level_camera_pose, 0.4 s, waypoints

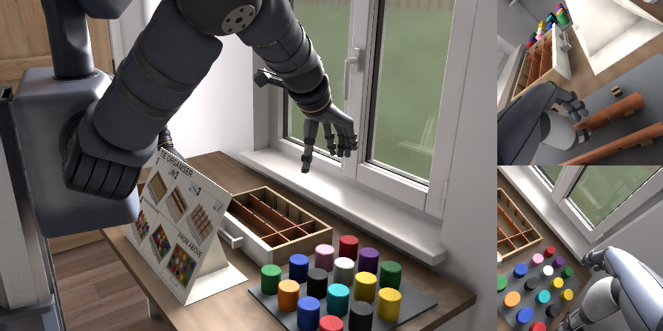R 142 346 875, 0 100 0, 63 0 77, 96, tips 15 -12 123, 21 106 124, 4 106 125, -13 107 122, -28 104 102. L -282 694 1509, 3 100 -5, -61 6 79, 16, tips 15 -32 125, 24 -62 125, 6 -62 125, -10 -40 66, -21 -39 59. Camera 753, -1 38 93, 100 2 0
R535586469500600500563500577096t500500500i500500500m500500500r500500500l500500500 L430674627503600495439506579016t500500500i500500500m500500500r500500500l500500500

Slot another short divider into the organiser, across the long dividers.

L430675627503600495439506579016
